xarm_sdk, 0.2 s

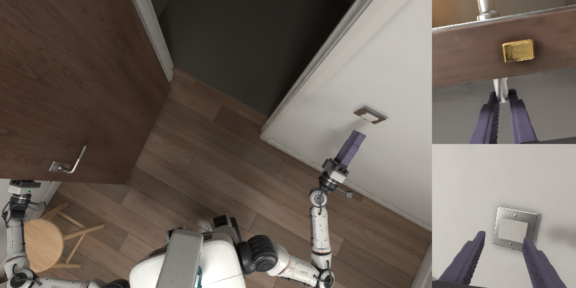R 329 -679 445, 66 -67 34, 24 -24 -94, 60. L 622 491 280, 86 -50 0, 0 1 -100, 16. Camera 285 -158 1516, 14 -4 -99, -27 -96 0
right.set_servo_cartesian([329.2, -679.4, 445.5, -70.1, 0.0, -135.2])
right.set_gripper_position(399)
left.set_servo_cartesian([621.6, 491.4, 280.2, -90.1, 0.4, -120.2])
left.set_gripper_position(108)

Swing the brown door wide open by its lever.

right.set_servo_cartesian([329.7, -680.2, 444.7, -70.2, 0.0, -135.2])
left.set_servo_cartesian([648.9, 510.1, 281.1, -90.0, -0.1, -117.0])
left.set_gripper_position(84)
